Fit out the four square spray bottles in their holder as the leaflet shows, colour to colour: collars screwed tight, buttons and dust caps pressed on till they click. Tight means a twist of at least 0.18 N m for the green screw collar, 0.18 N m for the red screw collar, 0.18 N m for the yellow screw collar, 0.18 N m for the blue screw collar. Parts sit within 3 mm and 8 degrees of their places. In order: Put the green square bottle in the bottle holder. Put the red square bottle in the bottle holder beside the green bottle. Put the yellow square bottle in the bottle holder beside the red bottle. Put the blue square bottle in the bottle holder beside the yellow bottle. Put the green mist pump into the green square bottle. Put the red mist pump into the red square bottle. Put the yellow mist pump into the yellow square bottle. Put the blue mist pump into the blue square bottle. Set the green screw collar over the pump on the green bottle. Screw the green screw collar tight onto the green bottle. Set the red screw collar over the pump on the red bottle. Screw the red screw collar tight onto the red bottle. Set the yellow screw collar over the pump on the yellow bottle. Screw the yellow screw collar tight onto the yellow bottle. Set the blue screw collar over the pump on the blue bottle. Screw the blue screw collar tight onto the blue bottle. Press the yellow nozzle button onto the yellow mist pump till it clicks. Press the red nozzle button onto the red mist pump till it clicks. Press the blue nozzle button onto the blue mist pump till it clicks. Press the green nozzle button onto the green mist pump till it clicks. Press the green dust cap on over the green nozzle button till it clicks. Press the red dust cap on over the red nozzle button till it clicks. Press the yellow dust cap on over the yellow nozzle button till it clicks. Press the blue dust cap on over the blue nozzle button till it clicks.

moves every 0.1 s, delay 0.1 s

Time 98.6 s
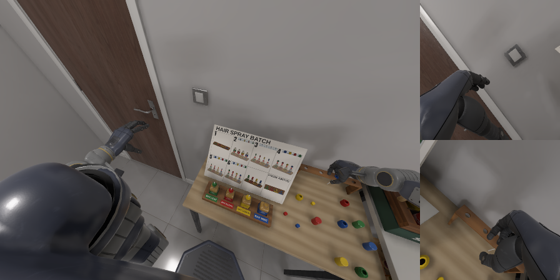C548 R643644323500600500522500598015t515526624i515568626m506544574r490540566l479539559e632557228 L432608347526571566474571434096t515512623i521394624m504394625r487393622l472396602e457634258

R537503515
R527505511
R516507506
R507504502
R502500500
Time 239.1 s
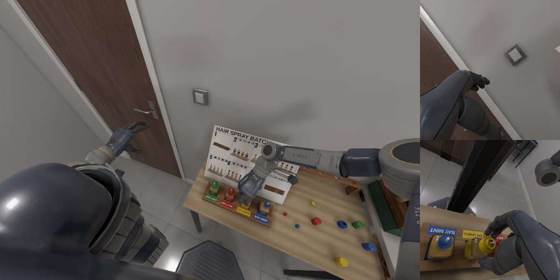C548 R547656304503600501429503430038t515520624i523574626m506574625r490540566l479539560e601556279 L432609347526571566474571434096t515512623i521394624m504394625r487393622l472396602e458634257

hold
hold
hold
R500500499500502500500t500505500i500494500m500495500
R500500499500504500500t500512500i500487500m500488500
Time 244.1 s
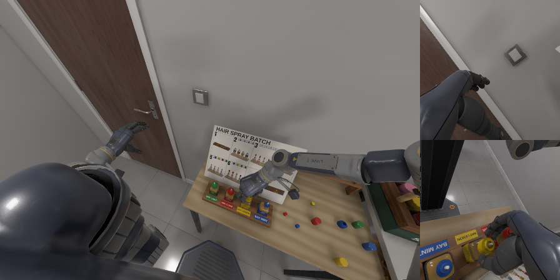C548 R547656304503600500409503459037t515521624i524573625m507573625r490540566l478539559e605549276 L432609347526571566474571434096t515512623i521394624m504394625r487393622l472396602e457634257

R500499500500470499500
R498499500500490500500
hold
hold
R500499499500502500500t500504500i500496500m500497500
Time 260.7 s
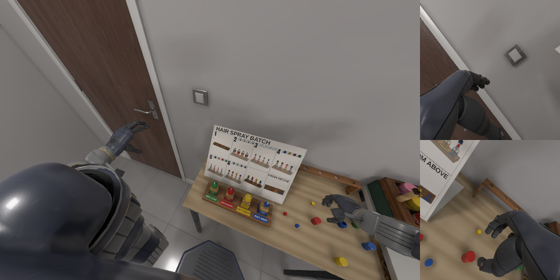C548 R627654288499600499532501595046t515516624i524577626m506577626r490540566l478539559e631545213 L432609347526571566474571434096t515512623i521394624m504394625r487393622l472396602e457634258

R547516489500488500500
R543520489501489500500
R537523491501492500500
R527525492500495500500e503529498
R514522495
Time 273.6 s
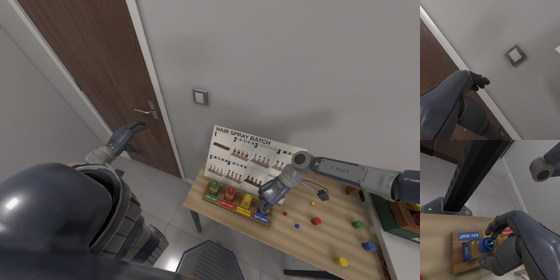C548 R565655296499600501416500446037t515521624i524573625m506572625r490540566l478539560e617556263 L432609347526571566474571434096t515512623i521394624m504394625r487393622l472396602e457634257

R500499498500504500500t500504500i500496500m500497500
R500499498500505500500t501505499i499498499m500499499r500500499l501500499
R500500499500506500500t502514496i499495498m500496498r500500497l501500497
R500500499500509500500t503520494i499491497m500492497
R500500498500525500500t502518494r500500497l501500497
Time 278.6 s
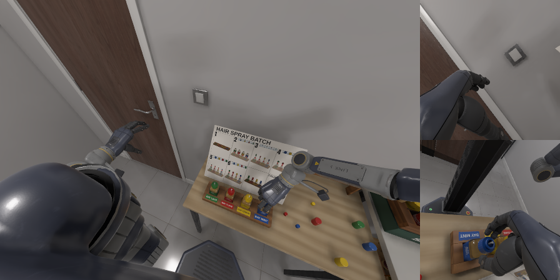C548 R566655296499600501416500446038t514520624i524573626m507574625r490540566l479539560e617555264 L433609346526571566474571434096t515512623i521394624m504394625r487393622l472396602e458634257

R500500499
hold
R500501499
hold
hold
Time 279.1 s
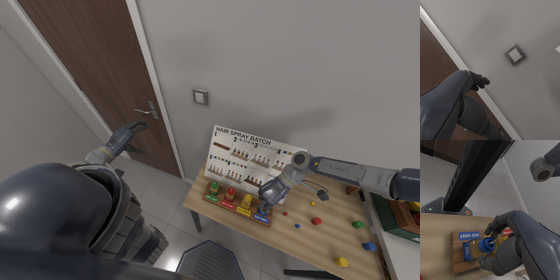C548 R566655296499600501416500446038t514520624i524573626m507574625r490540566l479539560e617555264 L432609347526571566474571434096t515512623i521394624m504394625r487393622l472396602e457634257

R501499499500502500500t501501501i500498500m500498500
R501499499500504500500t501509501i500489500m500490500
R500500499500505500500t501511500i500488500m500488500
R500500500500505500500t500503499i499498499m500499499
R500500500501506500500t500508497i499498498m499498498r500500499l500500499
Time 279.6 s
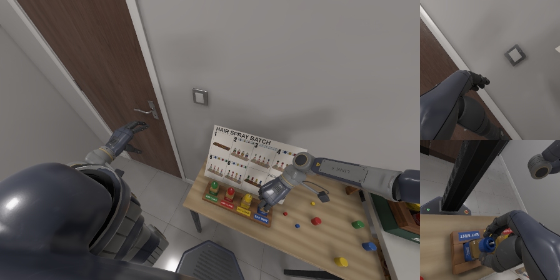C548 R566655296499600500413500450025t515526625i525565626m507566626r490540566l479539560e617555263 L432609347526571566474571434096t515512623i521394624m504394625r487393622l472396602e457634257

R500500499501511500500t501516495i498494497m499494497r500500497l500500497
R499500498500528500500t502520494i498490497m499491496l501500497
R499499499500546500500t503518495m500491497r500500497
R500499498500553500500i499490498m500491497r500500497l501501498
R500499498501554500500l500500498
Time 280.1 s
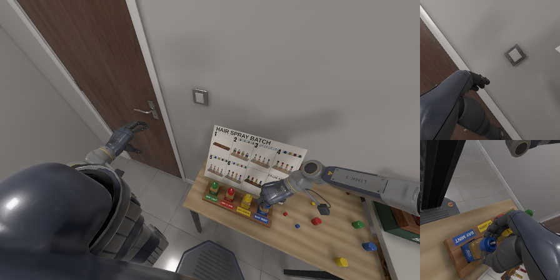C548 R566656296500600501400500492023t515529623i523566625m506567624r490540563l479539557e623552255 L432609347526571566474571434096t515512623i521394624m504394625r487393622l472396602e457634257

R499499500501555500500r500500497l500500498
R498499501500555500500l500500498
R498499501501555500500r500501497l500501498
R499498502501555500500e493503515
R500499501501554500500r499501498l500501498e503529505
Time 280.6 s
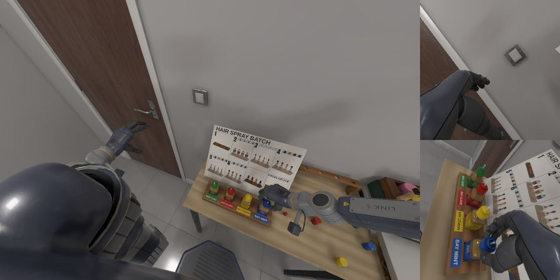C548 R565656296500600500443500582022t515528624i524565625m506566625r490541559l479540554e622543253 L432609347526571566474571434096t515512623i521394624m504394625r487393622l472396602e457634258

R500500498500554499500
R500500498500555499500
R499499499500555499500r500501499l500501499e486554521
R499500499500554499500
R498500500500554499500e475552520
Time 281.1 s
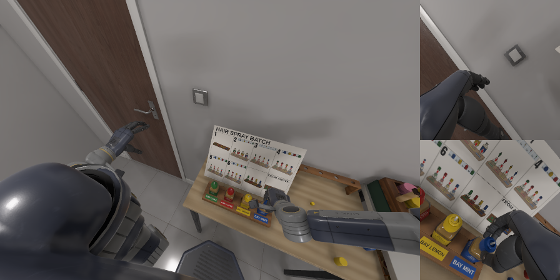C548 R565656296500600499542501591022t515529624i524565625m506567625r490542557l478541552e621565259 L432609347526571566474571434096t515512623i521394624m504394625r487393622l472396602e457634258

R498500499500555499500e472543520
R498500499500551499500e473536515
R499500500499532500500
hold
R500499499
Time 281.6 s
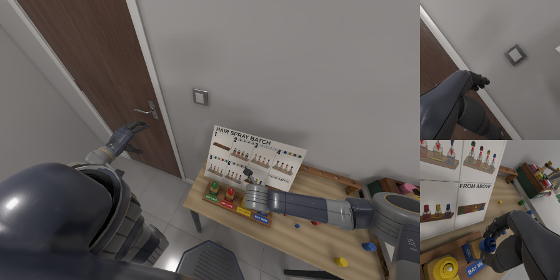C548 R565656295500600499597500524022t515529624i524565625m506566625r490542556l478542551e609586265 L433610347526571566474571434096t515512623i521394624m504394625r487393622l472396602e458634257

hold
hold
R499500499500504500500t502513497i498493498m500493498r500501500
Rt500504499i500498499m500498499r500501500
R500499500501488500500t500499500i500501500m500501500r500499500
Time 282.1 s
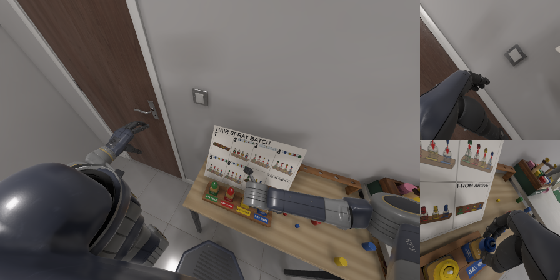C548 R565656296500600498598500521022t515528624i524565625m506566625r490542556l478542551e608587266 L432609347526571566474571434096t515512623i521394624m504394625r487393622l472396602e458634257

R501499500501469500500t500498500i500502500m500503500r500499500e514475498
R501499499500456500500t500497500i500503500m500503500
R501499498500449500500t500496500i500505500m500504500e523456489
R501499498500447500500t500495500i500505500m500504500r500498503l500500503e522451485
R501500498500447501500i499504500r500499506l501498505e523456474
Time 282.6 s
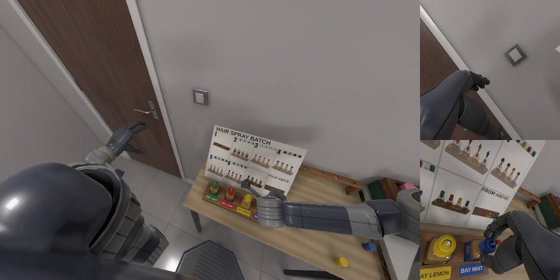C548 R565656296501600499569500572030t515524624i525569625m506570625r490542556l478542551e616573263 L432609347526571566474571434096t515512623i521394624m504394625r487393622l472396602e458634257

R500500498500447501500r500499505l501497504e527470458
R501499498500447500500l501498504e524476455
R501499499501447500500r500500502l500499504
R500499500501447501500r500500502l500500503
R500499500500447501500r500500502
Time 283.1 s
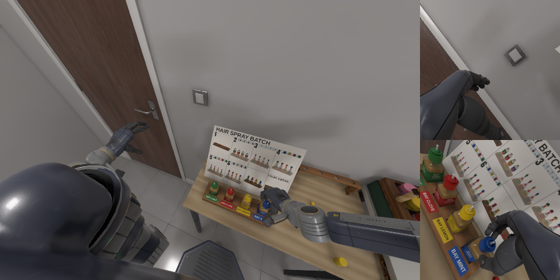C548 R565657296502600500476500597037t515521624i524573625m506573625r490540562l479539558e627555248 L432610347526571566474571435096t515512623i521394624m504394625r487393622l472396602e458634258

R500499501500447501500r500500502
R500499501500447501500r500500502e489488517
R500498500500447501500
R500498500500447500500e493513517
R499499501500447500500e498529513
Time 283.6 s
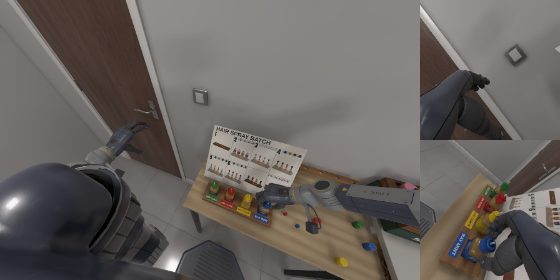C548 R566656296500600501405500531037t515521624i524573625m506573625r490540566l479539559e621543255 L433609347526571566474571434096t515512623i521394624m504394625r487393622l472396602e457634257

R500501501499448500500e495536516
R501501501499452499500e487527523
R500500501500470499500
R499499501500489500500
hold
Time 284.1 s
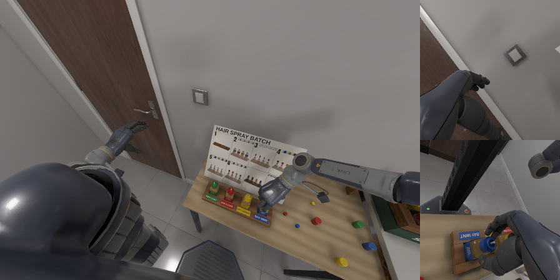C548 R566656296500600501415500448037t515521624i524573625m506573625r490540566l479539559e617556263 L432609347526571566474571434096t515512623i521394624m504394625r487393622l472396602e457634257

hold
R499499499500503500500t500503500i500496500m500497500
R500499499500504500500t500511500i500489500m500489500
R500499499500505500500i500489500m500489500
R499499499500505500500t500501500i500499500m500499500
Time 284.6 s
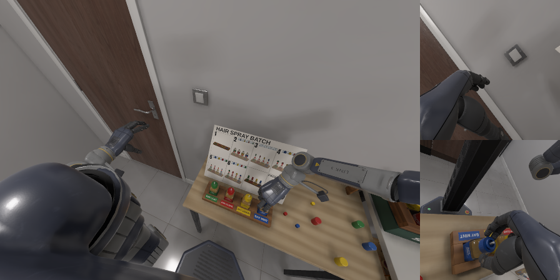C548 R566656296500600501414500449029t515524624i524569625m506569625r490540566l479539559e617556263 L432609347526571566474571434096t515512623i521394624m504394625r487393622l472396602e457634257

R500499499501507500500t501506498i499499499m500499498r500500499l500500499
R500500499500512500500t502515495i499496498m500496497r500500497l501500497
R500500499500528500500t502519494i499492497m500492496
R500500499501545500500t502516495i499491497r500500497l501501497
R500500499501553500500t502517495i499489497m499490497r500500497
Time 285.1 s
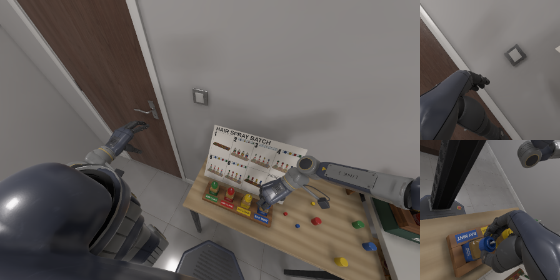C548 R566656296500600501404500473022t515529623i524566625m506567624r490540563l479539557e621555258 L432609347526571566474571434096t515512623i521394624m504394625r487393622l472396602e457634257

R499499499500555500500r500500497l500500498
R499499500500555500500i498490498r500500497l500500498
R498499501501554500500t503518495i498491498m500491497l500500498
R498499502501553500500r500501497l500501498
R500499502501553500500e493503515
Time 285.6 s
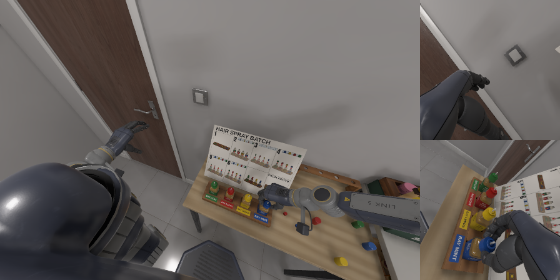C548 R565656296501600500427501568022t514529624i524565625m506566625r490540559l479540553e624544251 L432609347526571566474571434096t515512623i521394624m504394625r487393622l472396602e457634258

R501499501501553500500e505531501
R501500498500554499500r499501499l500501499
R501500499500554499500
R500501500500554499500e487554520
R498500500500555499500r500502499
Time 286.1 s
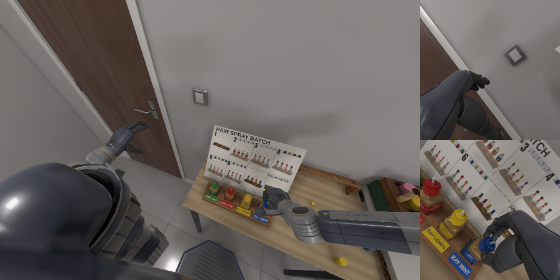C548 R566656296500600500520500598021t514529624i524565625m506566625r490541557l478542551e623559256 L432609347526571566474571434096t515512623i521394624m504394625r487393622l472396602e457634258

R498500500500555499500e475554520
R498500500500555499500e471543521
R498499499500552499500e472536516
R498499499500534500500
R499500499500513500500
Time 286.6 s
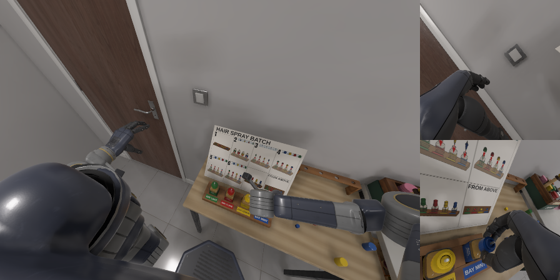C548 R565656296500600499594500534021t514529624i524565625m506566625r490543556l478542551e610585265 L433610347526571566474571434096t515512623i521394624m504394625r487393622l472396602e458634257

hold
hold
R500499500500503500500t502515496i498492498m500493498
R500500500500504500500t501506499i499497499m500497499
R500500500500488500500t500499500i500501500m500501500
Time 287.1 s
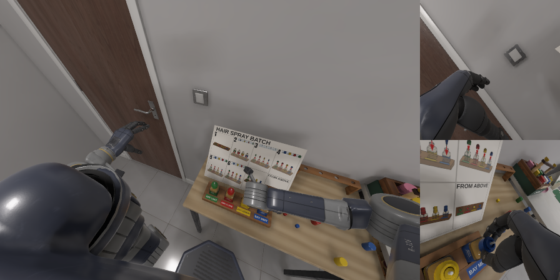C548 R565656296500600499598500521022t514529624i524565625m506566625r490543556l478542551e608588265 L432610347526571566474571434096t515512623i521394624m504394625r487393622l472396602e458634257

R500499500500468500500t500498500i500502500m500502500e514476498
R500500499500457500500t500497500i500503500m500503500e521464495
R501500498500452500500t500497500i500504500m500504500e522457491
R500499498500450500500t500494500i500505500m500505500r500499502l500499503
R500499498500449501500i500504500r500498506e523459475
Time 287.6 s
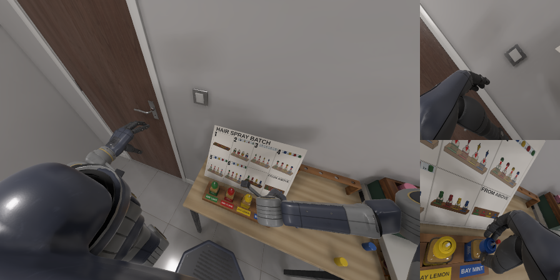C548 R565656296501600499571500571029t515525624i524569625m506569625r490543556l478542551e616574263 L433609347526571566474571434096t515512623i521394624m504394625r487393622l472396602e458634257

R500500498500449501500r500499504l501497504e527473459
R500500499500450501500r500497504l501498503e525478455
R500499499500450501500m501500500r500498504l501499503
R500499500501449500500
R500499501501449501500l500500502
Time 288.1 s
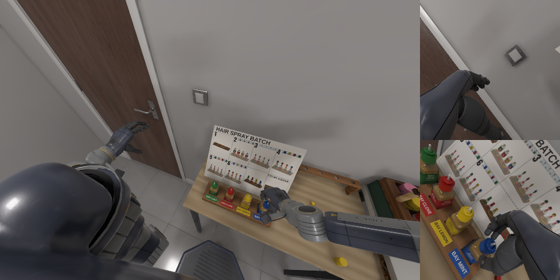C548 R565657296502600499482501598038t515520624i524573625m506573625r490539563l479539557e626556248 L432609347526571566474571435096t515512623i521394624m504394625r487393622l472396602e457634258

R499499501500450501500r500501502l500500502
R500499500500450501500
R501499500500450501500e489494518
R500499500500450500500e491506518
R499499500500450500500e495519515
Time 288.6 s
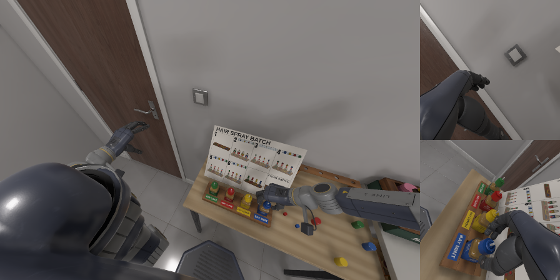C548 R565656296501600501409500541038t515520624i524573625m507573625r490540566l479539559e622544254 L433609347526571566474571434096t515512623i521394624m504394625r487393622l472396602e458634257

R500500499500450500500e498533512
R501500499499450500500e493534517
R501500500499450500500
R499500501500453500500
R497499501500471500500
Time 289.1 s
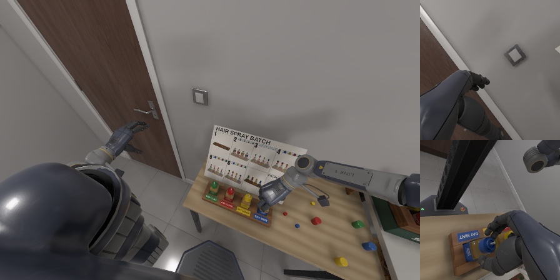C548 R566656296499600501414500449038t515520624i524573625m507573625r490540566l479539559e617556264 L432609347526571566474571434096t515512623i521394624m504394625r487393622l472396602e457634257

hold
hold
hold
R501500498500500500500
R500500499
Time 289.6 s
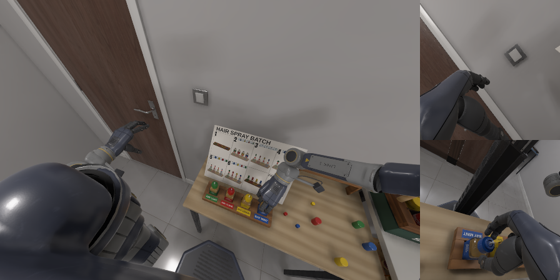C548 R565656297499600501430500429038t515520624i524573625m507573625r490540566l479539559e613556269 L432609347526571566474571434096t515512623i521394624m504394625r487393622l472396602e457634257

R499500499500501500500t500508500i500491500m500492500
R499499499500503500500t500512500i500488500m500488500e504505496
R500499499500504500500t500511500i500492500e506508494
R500499499500505500500t500498500i500499500e506507493
R501500499500506500500t501507498i499494498m499498498e505505494
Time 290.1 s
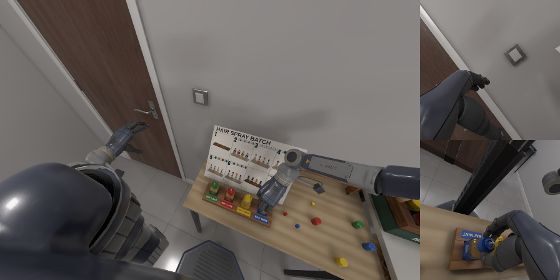C548 R565656296499600501428500431024t514526625i524566626m507564626r490540566l479539559e614559267 L433610347526571566474571434096t515512623i521394624m504394625r487393622l472396602e458634257

R500500499500508500500t502515495i498491497m499494497r500500497l500500498
R500500500501519500500t503517495l501500497
R500499499501537500500t503516496i498491498m500494498r500500497
R501499499500549500500r500500497l501501497
R500499499500553500500i499490497m500493497r500500497
